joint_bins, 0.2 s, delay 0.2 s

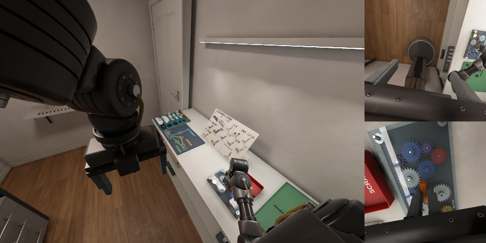R joints 2 3 29 105 5 -108 140, 374 -448 54, 0 0 -100, -11 99 0, 11. L joints 141 4 -93 119 -60 43 -144, 316 -1 537, 0 0 -100, 0 -100 0, 110. Torso joints 935. Base. Head -23 34. Camera 132 -35 799, 76 -32 -57, -39 -92 0

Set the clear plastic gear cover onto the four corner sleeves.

128 128 128 128 128 128 128 0 128 128 128 128 128 128 128 255 128 128 128 128 128 128
